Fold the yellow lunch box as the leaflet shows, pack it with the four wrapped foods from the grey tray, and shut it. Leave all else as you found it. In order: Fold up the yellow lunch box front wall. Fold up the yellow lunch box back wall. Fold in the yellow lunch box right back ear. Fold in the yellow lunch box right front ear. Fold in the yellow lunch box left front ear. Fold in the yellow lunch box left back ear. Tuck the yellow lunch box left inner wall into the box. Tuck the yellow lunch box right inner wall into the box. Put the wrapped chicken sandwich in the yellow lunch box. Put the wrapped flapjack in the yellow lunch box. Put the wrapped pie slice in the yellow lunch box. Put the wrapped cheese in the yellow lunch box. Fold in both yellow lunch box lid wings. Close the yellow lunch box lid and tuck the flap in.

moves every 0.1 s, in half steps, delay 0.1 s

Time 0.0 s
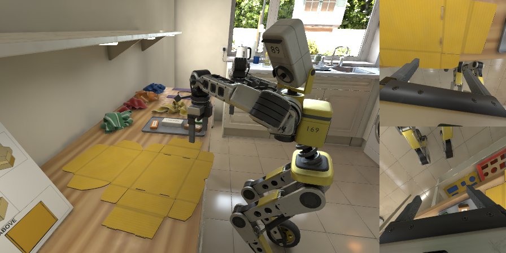C525 R560594509500600500456500410110e573568574 L513598444500600500544500590110e554550385

hold
B500500498
B500500493
B500500485
B500500477
B500500469
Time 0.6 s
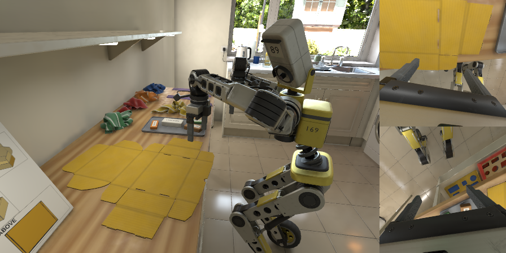C525 R561594512500600500452500412110e577568576 L511598449500600500548500588110e550550388

L499500502 B500500462
B500500456
B500500449
R502500501 L502500501 B500500443
B500500438
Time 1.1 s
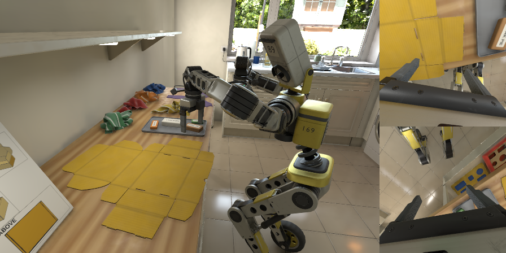C525 R566594523500600500438500422110e594568583 L506598470500600500562500578110e534550404

B500500433
B500500429
B500500425
L499500502 B500500422
B500500420
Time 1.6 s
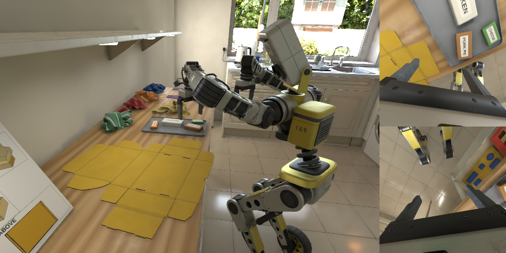C525 R580594539500600500417500444110e621568589 L507598507500600500583500556110e515549432

B500500418
B500500417
B500500416
B500500417
B500500418
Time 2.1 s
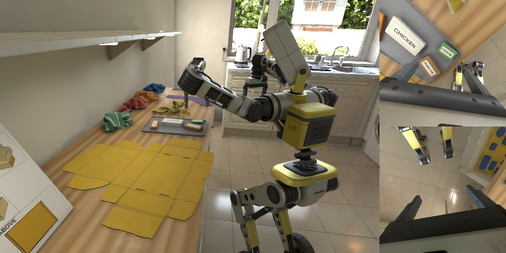C525 R599594551500600500404500473110e653568585 L519598543500600500596500527110e504549469

B500500420
B500500423
B500500426
B500500430
B500500435
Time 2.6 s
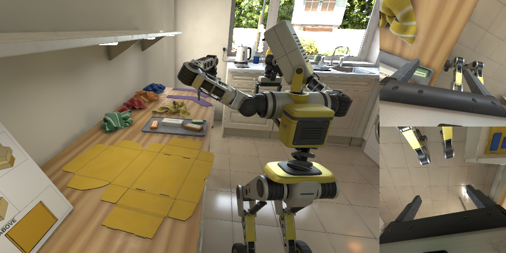C525 R616594556500600500400500498110e680568573 L537598568500600500600500502110e504549505

B500500440
B500500445
L498500499 B500500451
B500500458
B500500465
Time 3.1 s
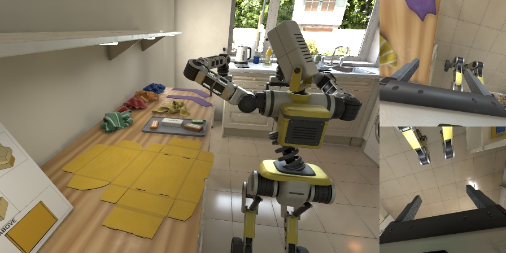C525 R630594556500600500402500518110e696568560 L555598584500600500598500482110e510550528

B500500472
B500500479
R499500502 L498500499 B500500486
hold
L498500499 B494500499
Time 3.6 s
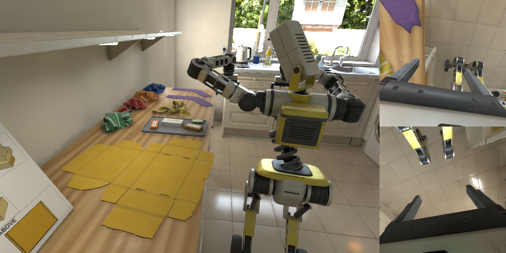C525 R635594556500600500403500525110e701568555 L562598589500600500597500475110e513550536

R498500499 B481500501
B467500500
B455500500
B446500500
B440500500
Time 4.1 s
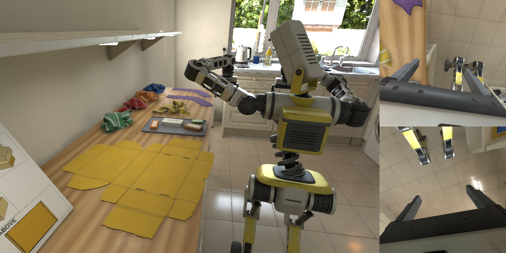C525 R630594538500600500403500525110e696568537 L557598570500600500597500475110e508550518

B439500500
B441500500
B446500500
B455500500
B467500500
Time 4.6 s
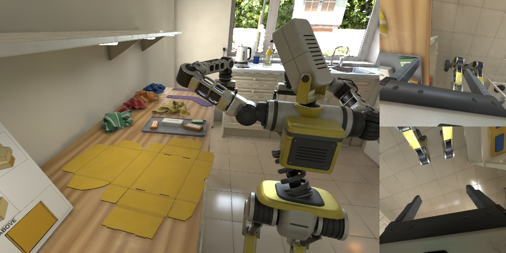C525 R622594506500600500403500525110e689568508 L549598539500600500597500475110e500550488

B480500500
hold
B500500504
B502500510
B501500516
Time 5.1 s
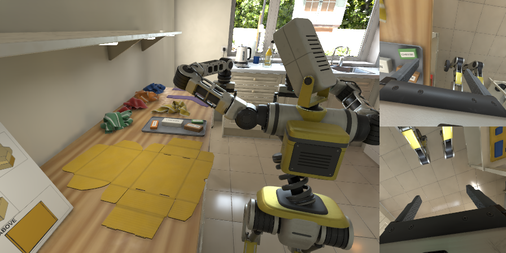C525 R620594503500600500403500523110e686568504 L546598535500600500597500477110e498550482

B500500522
B499500527
L498500499 B499500533
B499500539
B500500544
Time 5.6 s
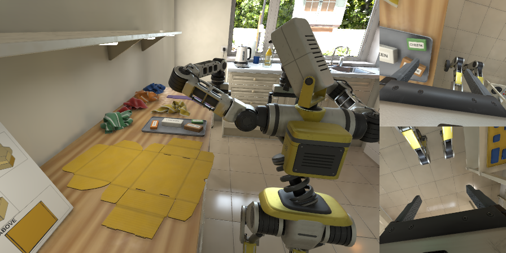C525 R613594504500600500401500513110e678568512 L536598527500600500599500487110e493550469

B500500549
B500500554
B500500559
R497500500 L498500499 B500500563
B500500567
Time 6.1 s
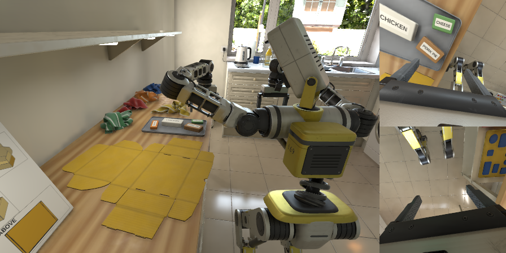C525 R598594502500600500400500492110e660568524 L518598509500600500600500508110e489550443

B500500570
B500500573
B500500576
B500500579
B500500582
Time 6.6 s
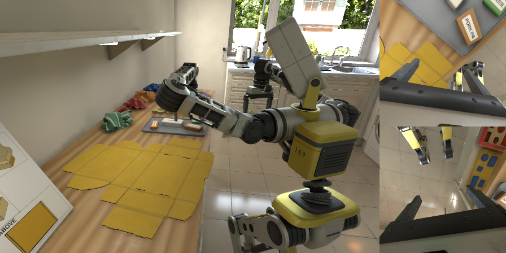C525 R579594495500600500407500464110e633568534 L501598479500600500593500536110e491550408

B500500583
B500500584
B500500585
B500500586
B500500585
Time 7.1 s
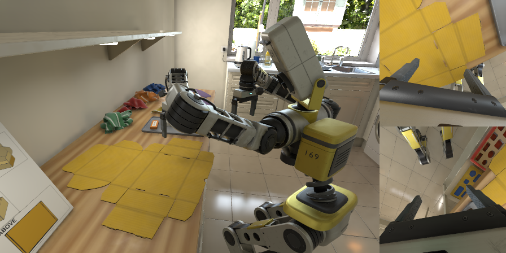C525 R560594480500600500425500434110e600568535 L492598438500600500575500566110e505550371

B500500585
B500500584
B500500583
B500500581
B500500579
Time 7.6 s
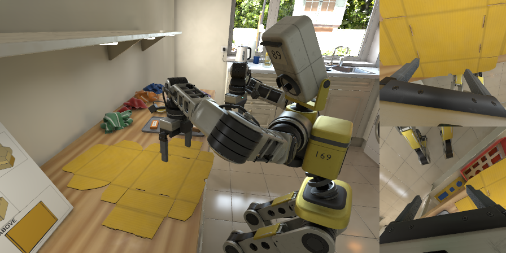C525 R549594463500600500446500416110e569568526 L496598404500600500553500585110e530550341

B500500576
B500500573
B500500570
B500500566
B500500562
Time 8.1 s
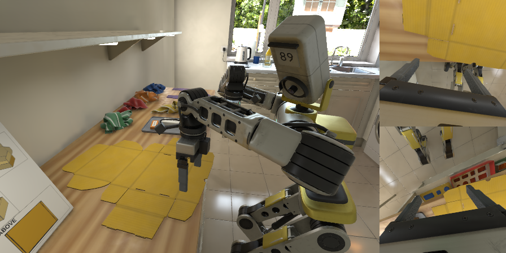C525 R543594445500600500471500404110e546568511 L508598373500600500528500596110e559550322

B500500558
B500500554
B500500549
B500500543
L499500502 B500500538
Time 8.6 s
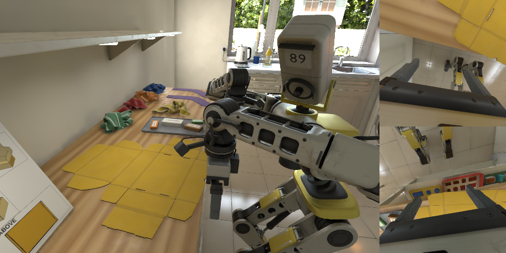C525 R542594431500600500491500400110e532568497 L522598354500600500509500600110e582550314

R500500503 B500500533
B500500527
B500500521
B500500515
L499500502 B500500509
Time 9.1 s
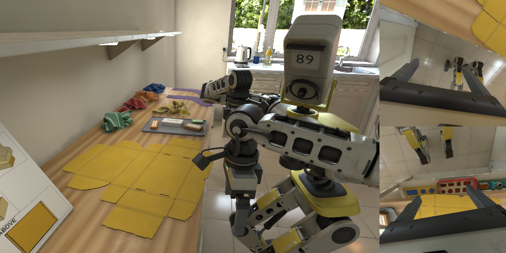C525 R543594425500600500500500400110e526568489 L530598346500600500500500600110e593550312

hold
hold
hold
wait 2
R500494500e500494500 L500494500e500494500
R500482500e500482500 L500482500e500482500
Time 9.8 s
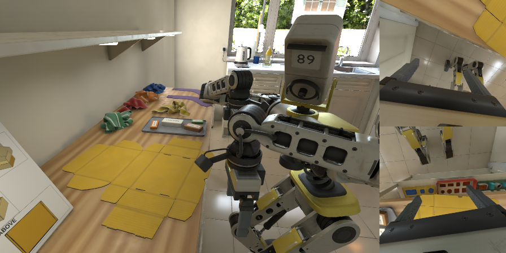C525 R543594425500600500501500400110e526568489 L530598346500600500499500600110e594549312

R500472500e500470500 L500472500e500472500
R500462500e500462500 L500462500e500464500
R500454500e501456498 L500454500e502458501
R500450500e501456498 L500450500e500456503
R500456500e501460498 L500456500e502458501
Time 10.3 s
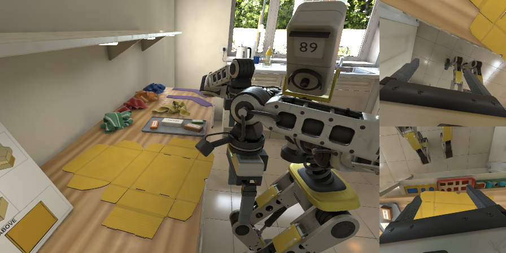C525 R543582425500600500501500400110e526557488 L530586346500600500499500600110e594539312

R500460500e500460500 L500460500e500460500
R500462500e500460500 L500460500e500460500
R500462500e500462500 L500462500e500462500
R500464500e500464500 L500464500e500464500
R500464500e500464500 L500466500e500464500
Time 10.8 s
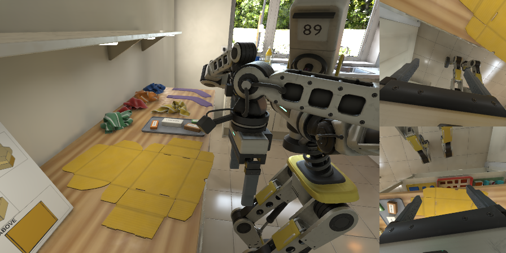C525 R543572425500600500501500400110e526547488 L530576346500600500499500600110e594529312

R500464500e500464500 L500464500e498464499
R500462500e500462500 L500462500e500460500
R500460500e500460500 L500460500e500460500
R500462500e500460500 L500462500e500460500
R500460500e500460500 L500460500e500460500
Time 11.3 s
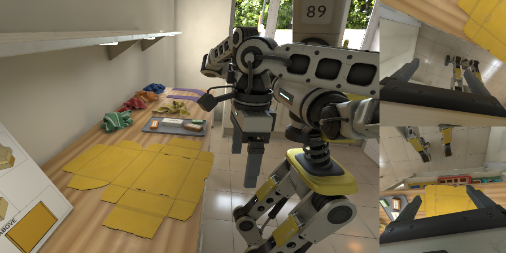C525 R543562425500600500501500400110e526536488 L530566346500600500499500600110e594518312

R500460500e500460500 L500460500e500460500
R500460500e500460500 L500458500e500460500
R500462500e500460500 L500460500e500460500
R500460500e500460500 L500460500e500460500
R500462500e500460500 L500462500e498460499
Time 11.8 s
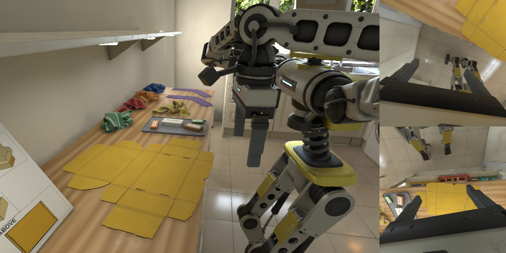C525 R543551425500600500501500400110e526525488 L530555346500600500499500600110e594507312

R500468500e499464502 L500468500e500462497
R500478500e497474503 L500478500e500472497
R500488500
L500498500
hold
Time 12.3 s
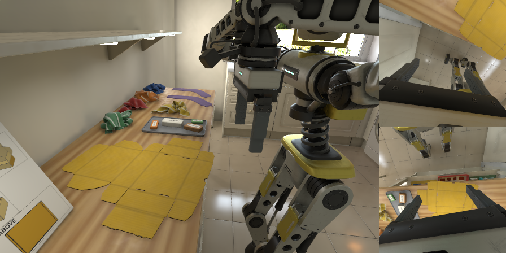C525 R543546425500600500501500400110e526520489 L530550346500600500499500600110e594501312

R500498500
hold
L500500500500500500495
R482514500500510500500e501492514 L499514507507496504500
R457532500500522500496e503484530 L500534516518492507496
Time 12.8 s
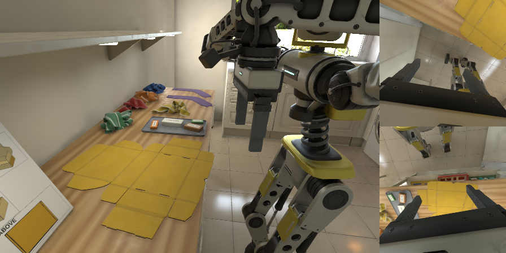C525 R540548425500600500496500400110e526519490 L530552347498600504497496600101e594503311

R440544498500528500500e506478532 L503544521523492510500
R436548495500530500500e506478524 L503546521525492511495
R439546497500532500500 L503544521523490510500
R446542501499530502497e499508510 L503542524525490508496
R449544501499530502507 L503542524523492510500e486678501
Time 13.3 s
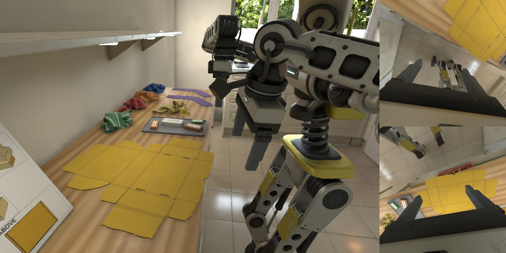C525 R524560424500600500468500405103e527517495 L531564353488596526490473596092e596532304

R449544495500530500500 L503542524523492510495
R447544494500530500500 L504544522525490508500
R449546495500530500496 L503544524525490508495
R450546496499530502500 L503542527523490510500e534588535
R453544499499532502495 L503542527523490510496
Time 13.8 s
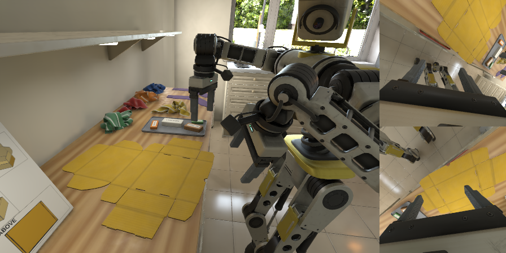C525 R512572423500600500445500417099e526523494 L532574359477587543486453587082e599567311

R457544500500532500500 L502542525523490510500
R459544499502530501500 L499542526525490511495
R461546496502530501500 L499542523525490511500
R461544496499530502497 L501542520523490510495
R463544497499530502507 L503542518523490510500
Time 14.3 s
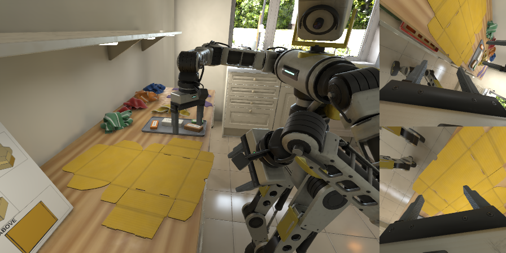C525 R500584422500600500423500437094e525529490 L532586365464572559484433572068e612586326

R466544500500530500500 L501540520523490510496
R467542501500530500500 L501540520523490510500
R469540499499530502496 L503540521526490510495
R470540498499530502500 L503542521526490510500
R474542496500532500500 L500540521523490510495
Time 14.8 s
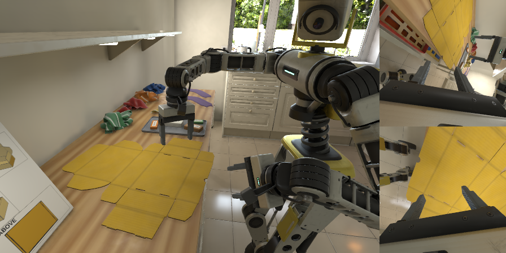C525 R492596422500600500408500461090e525535486 L532597371452553570485416553059e625595344

R477542496500532500500 L500540521523492510500
R480542496500530500496 L501538520523492510496
R481540497502530501500 L503538518523490510500
R483538498500530503500 L503540518525490511495
R484538500499530502500 L504542517525490511500
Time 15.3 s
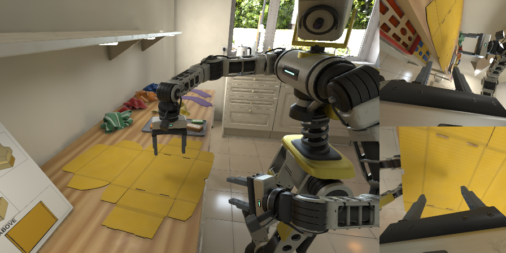C525 R486607421500600500401500490086e526541481 L533608376442531575490406531045e632599361

R483538498500530500496 L506540518523490510496
R483540498500530500500 L504538520525490508500
R486540498500530500500 L503538518525490508495
R489540498500530500500 L503540518523490510500
R493538496500530500500 L506540518523490510500
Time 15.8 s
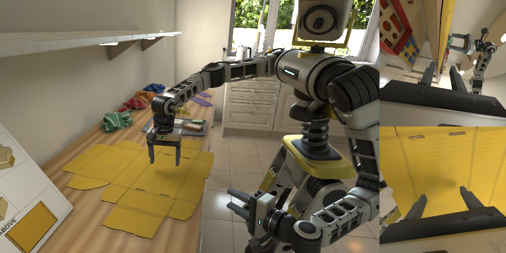C525 R482618421501600500402501519082e527548475 L534619381433508573497400508036e633601375

R496528499499524502500 L505530512518494507500
R498512499499510502503 L502512507507498504500
hold
R500498500500500500495 L500500500
hold
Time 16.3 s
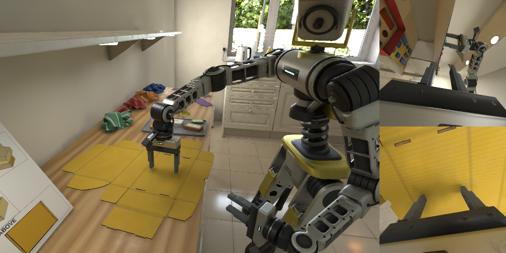C525 R482621421500600500404500529080e528550473 L534623383430500572500400500036e632602379

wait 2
R500500500
R500502500
R500504500
R500506500
hold
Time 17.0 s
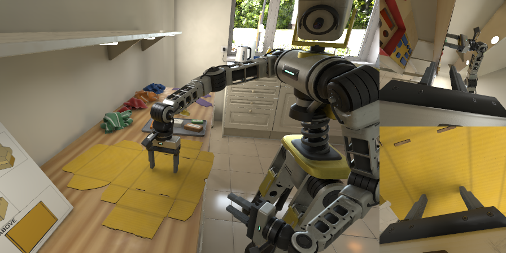C525 R482622421500600500404500529080e528550473 L534623383430500572500400500036e632602379

R499504502
R499504502
R500506500
hold
R502504501
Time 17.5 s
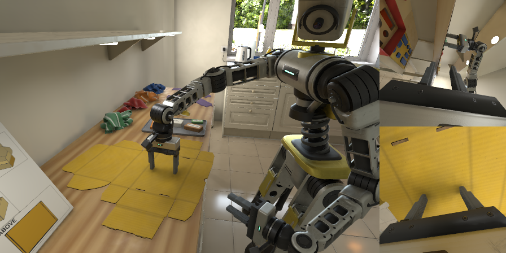C525 R481623421500600500404500529080e528551473 L534623383430500572500400500036e632602379

R502504501
R502506501
R500506500
R500506500
R500500500
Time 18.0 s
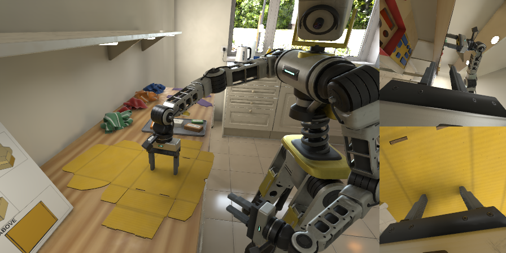C525 R482624421500600500404500529080e529551473 L534623383430500572500400500036e632602379

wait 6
R500502500
R500506500
R500508500
R500510500
hold
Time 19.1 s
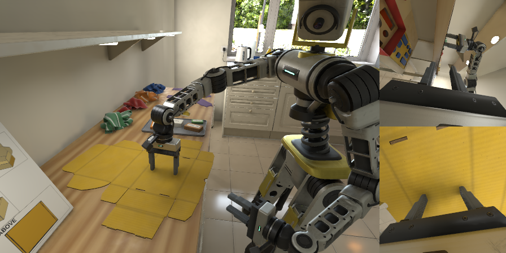C525 R482624421500600500404500529080e529551473 L535623383430500572500400500036e632602379

R500508500
R506508500
R513508498500502500500
R520508496500504500500
R522508496500506500500
R522508496501506498500
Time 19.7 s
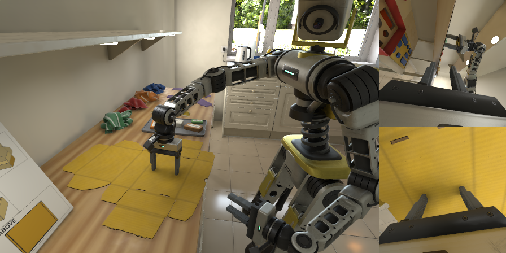C525 R484624421500600500405500531079e528551475 L534623383430500572500400500036e632602379

R522508496
R522508496500504500500
R522508496500506500500
R522510496
R521508497500504500500
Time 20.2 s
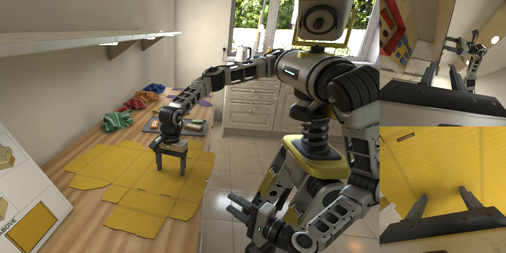C525 R489624420500600500406500535079e527550478 L534623383430500572500400500036e632602379

R521508497500506500500
R521506497500506500500
R522506496500504500500
R521506494500504500500
R520508496500504500500
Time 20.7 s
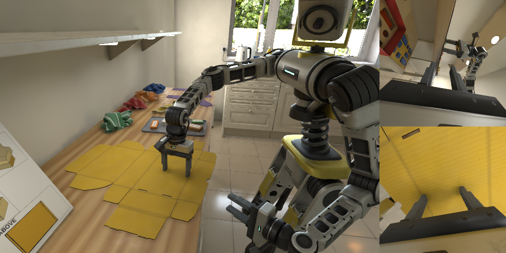C525 R494624419500600500408500539079e527550480 L534623383430500572500400500036e632602379

R520508496500506500500
R521508497
R521506497500504500500
R515506498
hold
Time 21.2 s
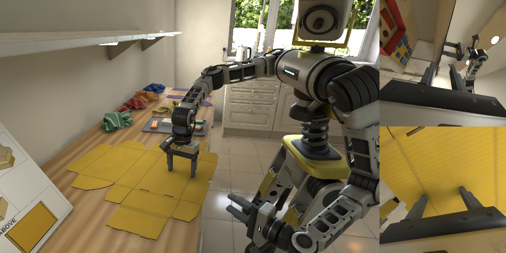C525 R499624418500600500410500543079e527550482 L534623383430500572500400500036e632602379

hold
L495502530500500500503e511494499
L493504560500500500497e518492507
L491506569e516492506
L489506567
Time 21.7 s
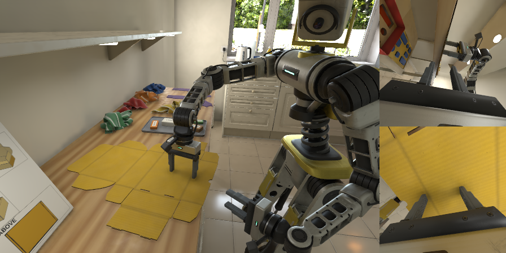C525 R499624418500600500410500543079e527550482 L533623391430500572500400500033e634600380

L487502563e505496510
L484498558500500500496e504498498
L484502552
L482504548e492504509
L480504544e490506502
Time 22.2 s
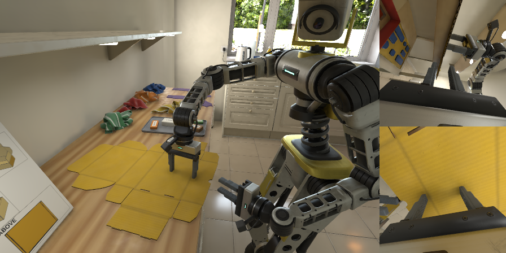C525 R499624418500600500410500543079e527550482 L529624407430500572500400500029e634600382

L480502538500500500497
L478500534500500500507e486508498
L477500530
L486502517
L495502506
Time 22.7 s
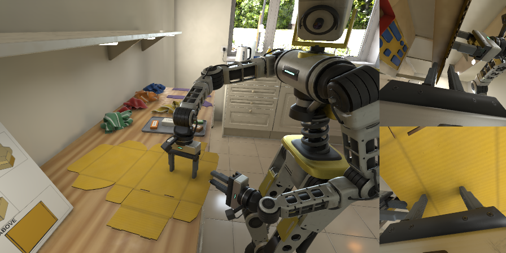C525 R499624418500600500410500543079e527550482 L524624417430500572501400500026e630602382

hold
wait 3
L500500500
L500500503500500497500
L499500504
L500498506
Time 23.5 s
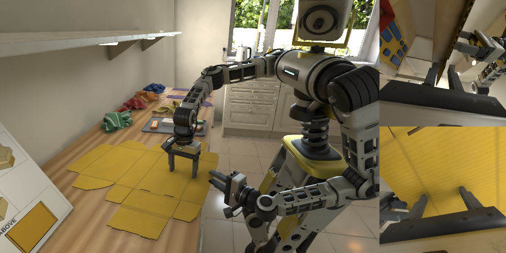C525 R499624418500600500410500543079e527550482 L523624417430501572499400500026e630602382

hold
hold
hold
L500500500500500500474
hold
hold
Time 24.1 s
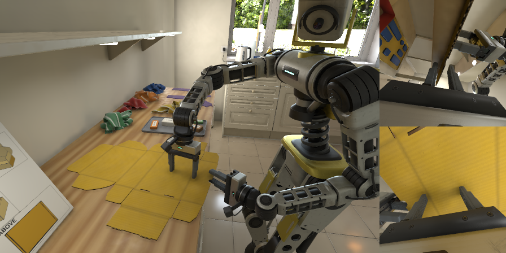C525 R499624418500600500410500543079e527550482 L524624418430501572499400500003e630602383

hold
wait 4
R500498500
R500480500
R497464500
R497458500500502500500
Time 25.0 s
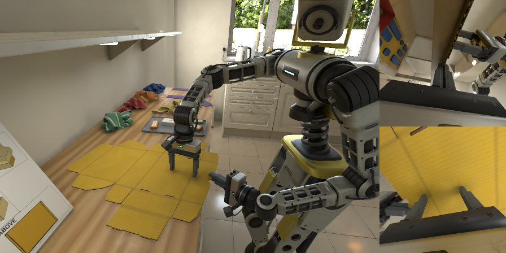C525 R499619418500600500410500543080e526548483 L524624418430501572499400500002e631602383

R497464503497504497503
R501470508488510492500
R501474514484514488492 L504500498
R502476515482516487500 L515500498
R504478517481516486496 L522500496
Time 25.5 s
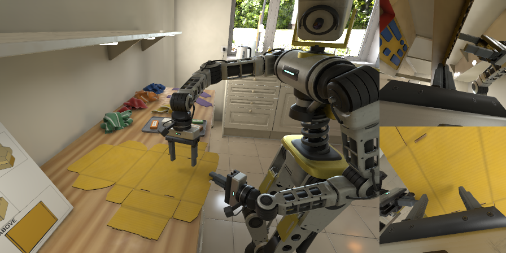C525 R499611421508599487416513552072e526546491 L526624417430501572499400500002e632602383

R507480517481516486500 L522502496
R506480518482514487497 L520502499
R503480518482514487500 L520502499
R497480521482516487500 L521502497
R497482524482516487500 L521502497
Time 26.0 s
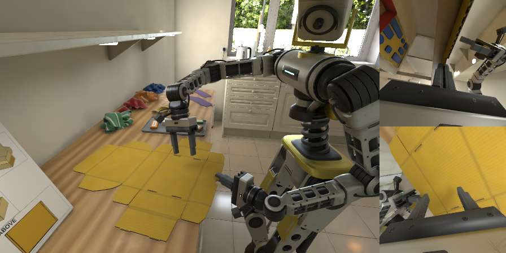C525 R500606426516594470425531559069e528548504 L531624417430500572500400500002e636599383

R497484524481514486495 L521502497
R497486524481514486500 L522502496
R498486527483516486497 L522502496
R498486527482516487500 L521502497
R498488527482514487500 L515500498
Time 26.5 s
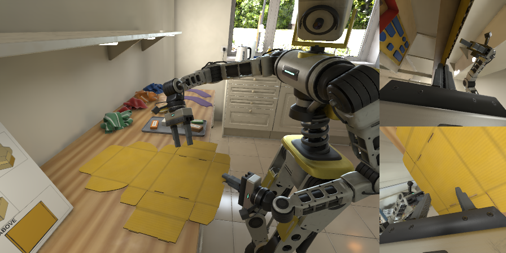C525 R499602433522585452440550562061e532552516 L536624416430500572500400500002e641596383

R496486529482514487500 L507500498
R495488530481516486495
R494490532481516486500
R492492533482516487497
R494494534482516487500
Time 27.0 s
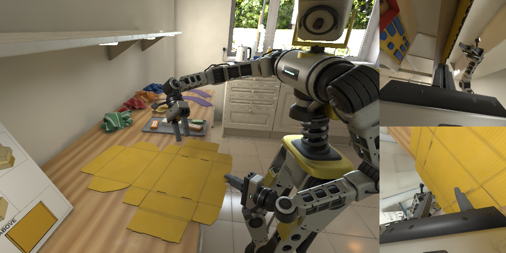C525 R498599442523571433457569558053e538556526 L537624416430500572499400500002e642596383

R495494536482514487497
R495494536482514487500
R494494537482514487500
R493496539482516487500
R491496540481516486495
